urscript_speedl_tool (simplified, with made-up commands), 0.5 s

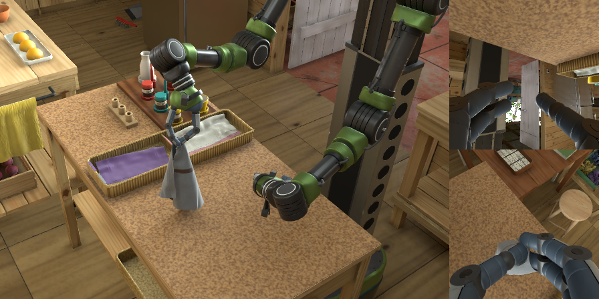R -93 879 1159, -15 83 -54, -99 -17 1, 0, tips 0 -3 142, 12 4 145, -12 3 144. L 183 1008 1157, 25 51 82, -94 -6 33, 26, tips 0 22 146, 12 -21 147, -12 -21 147. Base. Camera 1183, 2 61 79, 100 -3 0

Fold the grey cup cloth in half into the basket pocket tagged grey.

right: speedl(in_tool([-0.060, -0.095, -0.052, 0.01, -0.18, 0.61]), a=5)
right: rq_move(255)
right: set_thumb([0.000, 0.000, 0.000])
right: set_index([0.000, 0.000, 0.000])
right: set_middle([0.000, 0.000, 0.000])
left: speedl(in_tool([0.000, 0.000, 0.000, 0.00, 0.00, 0.00]), a=5)
left: rq_move(204)
left: set_thumb([0.000, 0.000, 0.000])
left: set_index([0.000, 0.000, 0.000])
left: set_middle([0.000, 0.000, 0.000])
set_base([0.000, 0.000, 0.000])
